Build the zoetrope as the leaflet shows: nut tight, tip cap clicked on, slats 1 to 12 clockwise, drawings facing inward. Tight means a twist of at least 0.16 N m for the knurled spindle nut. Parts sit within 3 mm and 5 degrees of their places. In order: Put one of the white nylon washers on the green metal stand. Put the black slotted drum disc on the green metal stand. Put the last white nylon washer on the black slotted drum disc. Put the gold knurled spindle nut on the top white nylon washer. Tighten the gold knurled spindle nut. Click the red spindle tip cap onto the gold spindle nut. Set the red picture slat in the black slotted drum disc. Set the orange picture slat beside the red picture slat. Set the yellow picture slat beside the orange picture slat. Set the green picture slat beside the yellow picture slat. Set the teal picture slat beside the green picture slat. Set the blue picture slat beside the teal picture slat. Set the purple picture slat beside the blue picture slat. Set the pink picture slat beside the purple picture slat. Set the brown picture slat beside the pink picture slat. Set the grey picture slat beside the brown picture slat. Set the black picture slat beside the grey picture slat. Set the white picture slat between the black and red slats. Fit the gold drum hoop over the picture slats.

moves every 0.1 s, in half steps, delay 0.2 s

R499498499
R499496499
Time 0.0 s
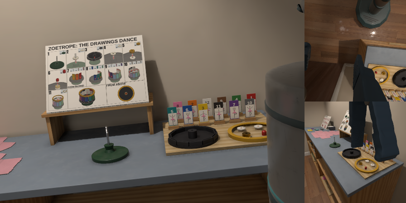C513 R641537485500600500402500519090e611398433

hold
Re496508496
Re494512492
Re492516489
Re492516486
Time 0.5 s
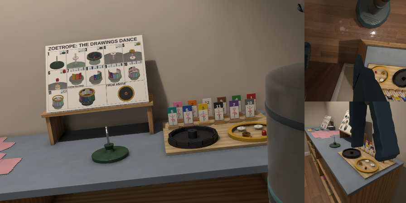C513 R641537485500600500402500519089e611399432

Re492520486
Re489522483
Re487526482
Re487528479
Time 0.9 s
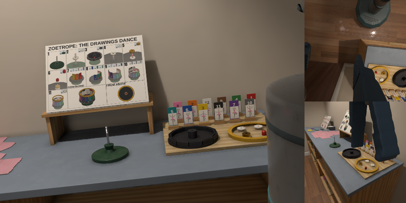C513 R641536485500600500402500519090e609403428

Re487530479
R499496499e487532479
Re487534479
Re489534480
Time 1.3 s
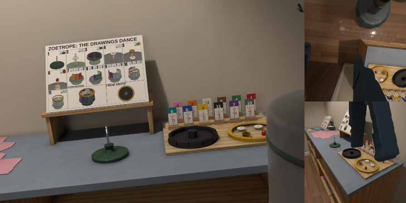C513 R641536485500600500402500519090e606409423

Re487534482
Re489534483
Re489536483
Re490536484
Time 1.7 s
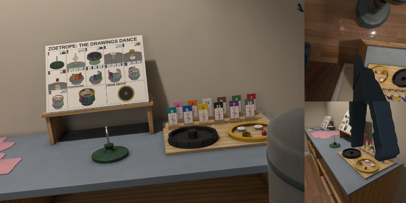C513 R641536485500600500402500519090e603415418

Re490536484
R499498499e492534486
R499500499e493532490
Re494528492
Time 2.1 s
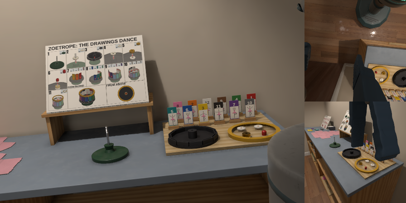C513 R641536485500600500402500519090e601422414

Re497522494
Re497518497
hold
R499500499e500510500
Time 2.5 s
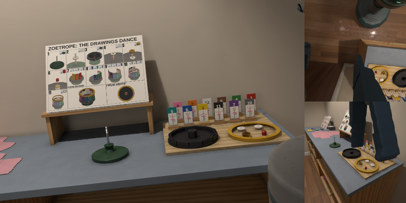C513 R641536485500600500402500519090e600427412

hold
hold
hold
hold
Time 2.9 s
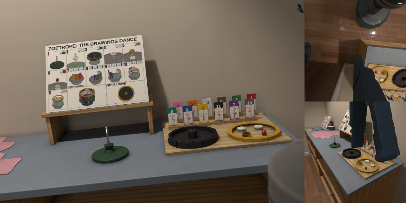C513 R641537485500600500402500519090e599428412

B501501500
B506505504
B516513510
B527523517
B537532523
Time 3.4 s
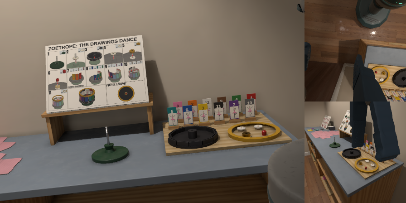C513 R640536487500600501402500518090e597428415

B543538528
B547541530
B547541530
B544538529
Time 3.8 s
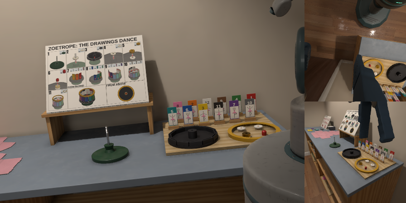C513 R621537509500600500401500511090e583428435

B538533525
B530525519
B519516512
hold
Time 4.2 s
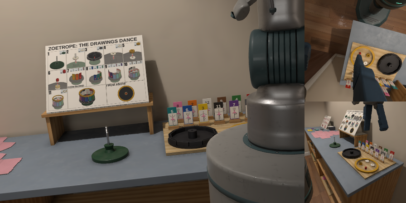C513 R599537531500600500400500503089e568428453

hold
hold
hold
hold
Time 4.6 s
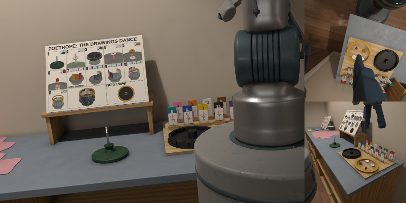C513 R595536534500600500400500502090e566428455

hold
hold
R493512504500496500460
R484530513500490500460
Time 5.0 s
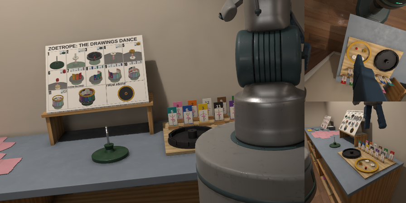C513 R595537534500600500400500502090e567428455

R472560525500482500460
R462586535501476501460
R453606544500470503478
R449614548500466503500
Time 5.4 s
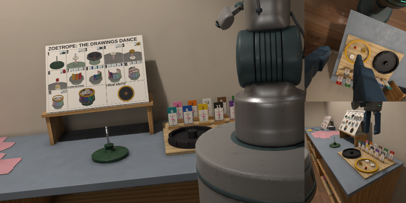C513 R591548539500600500400500491049e568431464

R448616549501466501500
R448616549501466501500
R450610547501468501500
R453602544501470501500
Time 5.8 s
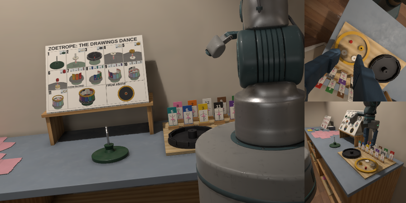C513 R580572550499600499406498467036e568442484

R462586535501474501500
R470566527501480501500
R480542520501486501500
R489526511501492501500
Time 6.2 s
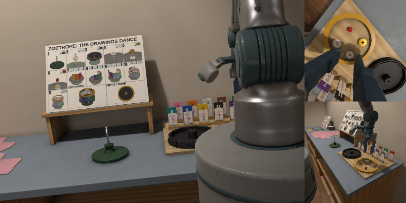C513 R572591558498600498413497450036e566454498

R494510506
R497502500
hold
hold
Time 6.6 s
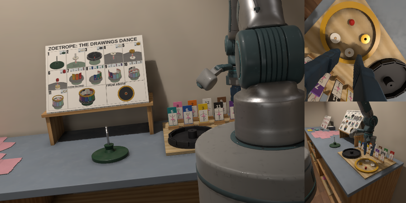C513 R571595560498600498415497447036e565457501

hold
hold
R499496496
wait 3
R500508500500498500500
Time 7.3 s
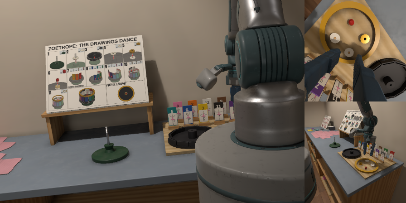C513 R571595559498600498415497447036e565456501

R500524500500494500500
R499546499500492500500
R499560499501492501500
R499562499
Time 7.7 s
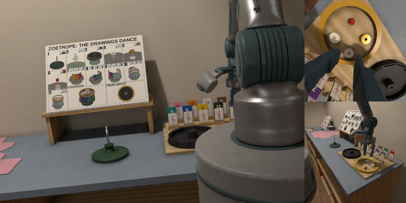C513 R571600559498600498417497444036e565460503

R500552500501498499500
R499536499
R499520499
R501508499
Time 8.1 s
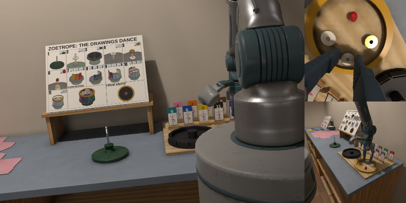C513 R570611560498600498418497443036e566467509

R503502500
R503502500
R500502500
hold
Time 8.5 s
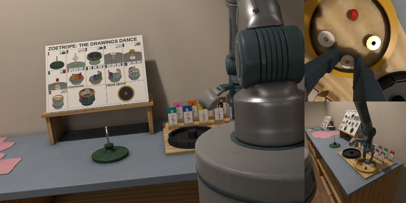C513 R571613560498600498418497443036e566468510

R499500499500500500490
hold
hold
hold
hold
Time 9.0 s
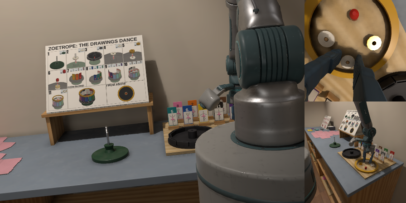C513 R571613560498600498418497443030e566468510

R500500497500500500495
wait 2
R500496497
R500490497
R499484499
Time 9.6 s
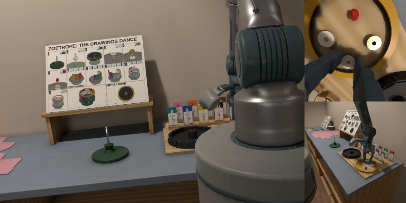C513 R571613560498600498418497443030e566468510

R499476499
R499460499
R501444499
R500434500
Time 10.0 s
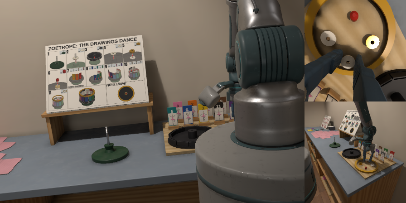C513 R571608560498600498418497443030e566465508

R499436499
R499450499
R500468497
R500484497
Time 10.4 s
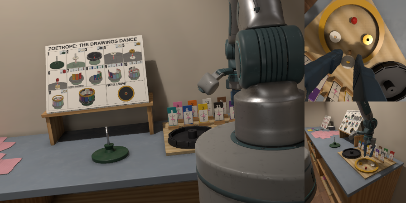C513 R571596560498600499418497443030e565458502

hold
R499498499
hold
hold
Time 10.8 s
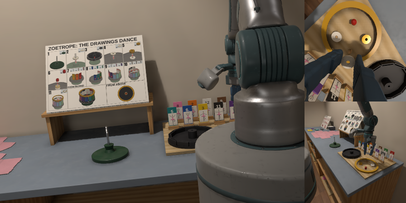C513 R571594560498600498418497443030e565457501

hold
R484494496
R463488491
R428478487
R398468483
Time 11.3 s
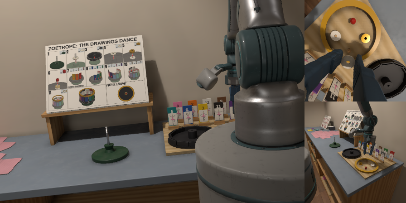C513 R568594559498600498418497443030e563456500

R376462480
R366462479
R363462479
R363462479
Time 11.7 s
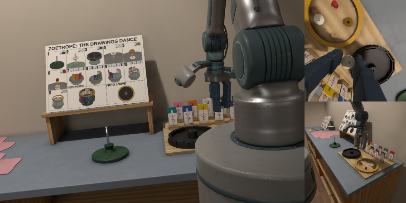C513 R544587556499600499418498443030e550450495

R361464477
R361466477
R361470477
R360474479
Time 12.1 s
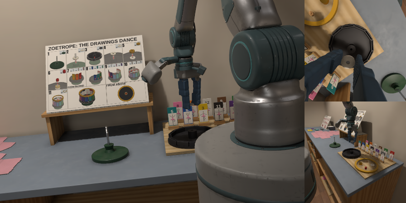C513 R516580551499600498418498443030e536448489

R359480477
R359486477
R359490477
R360494479
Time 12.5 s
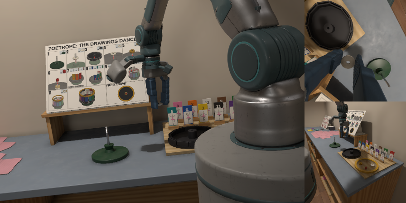C513 R486576546499600498418498443030e523449485

R366498479
R374498482
R395498483
R418500486
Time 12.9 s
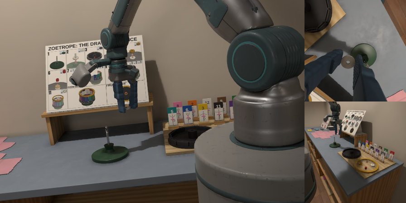C513 R459576542499600498418498443030e509456484

R446502491
R469502494
R486502497
hold
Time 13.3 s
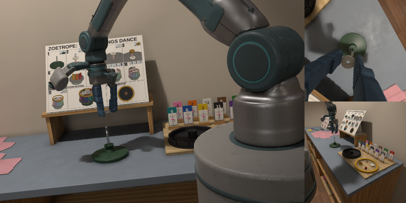C513 R446577540498600498418497443030e502460483

hold
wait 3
R504496499
hold
hold
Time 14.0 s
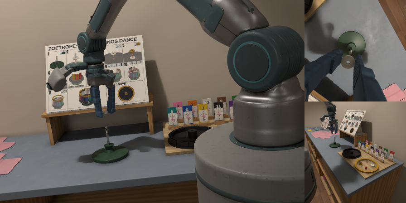C513 R445577540498600498418497443030e502461483

hold
R503508494
R503522492
R503538492
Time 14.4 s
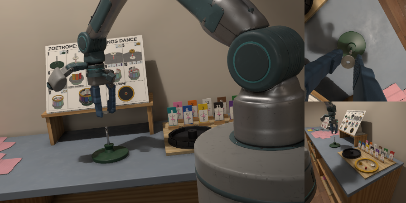C513 R445577540498600498418497443030e502461483

R503544492
R504536493
R504522496
R503510497
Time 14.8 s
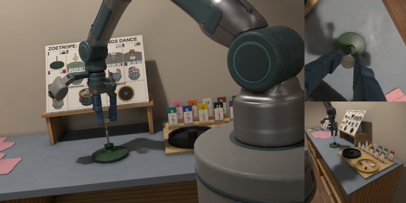C513 R445586539498600498418497443030e500464485

R501508499
R501508499
R501510499
R501506499
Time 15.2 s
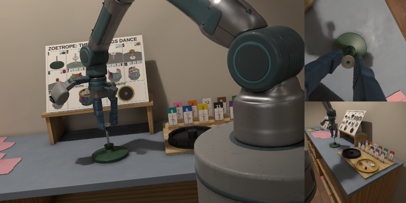C513 R446589539498600498418497443030e499466486

hold
hold
hold
R503510497499500504500
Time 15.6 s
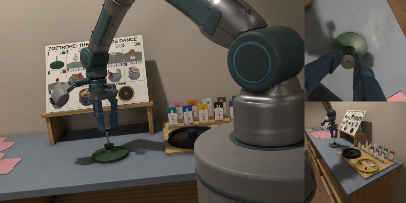C513 R445590539497600498418497443030e499466486

R503526497496500507500
R503544497492500511500
R503554497490500513500
R503552497490500513500
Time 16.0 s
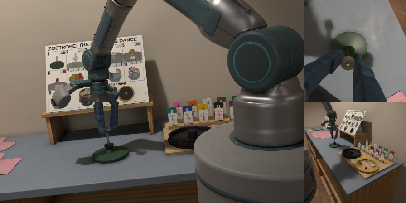C513 R445594539493600496419492443029e499468488

R503540497494500508500
R503526497497500506500
R503516497500500503515
R504508496499500501507
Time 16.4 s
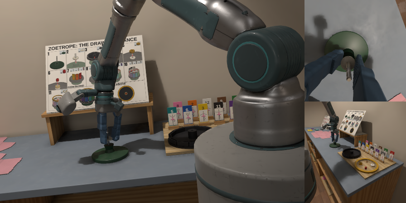C513 R445603539487599491419484443028e499473492

hold
R504498499
R503494500
R501480499
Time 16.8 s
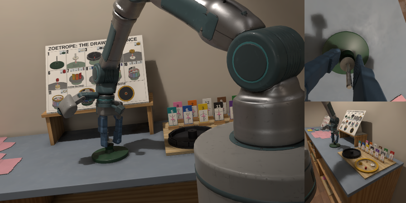C513 R445604538487599490420483443036e499474493

R500462497
R500430497
R503404497501500499509
R513388501
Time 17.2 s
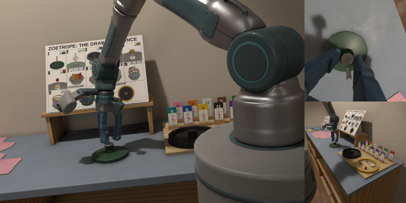C513 R445597538487599490419483443036e500470491

R531392503503500497500
R574428511503500494500
R612470518504500493500
R633502523504500493500
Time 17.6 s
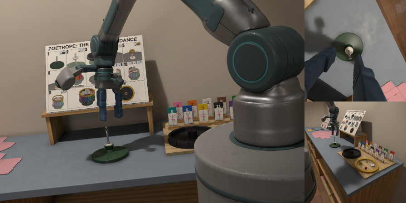C513 R452577539488599493419486443045e508457485

R637514521504500493500
R636524520503500492500
R634530521504500493500
R633538520504500493500
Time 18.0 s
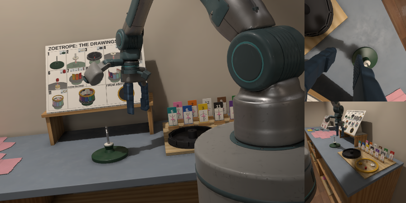C513 R479580545493600496419491442045e520452487

R630542520504500493500
R620546518504500493500
R609548516504500493500
R591542511
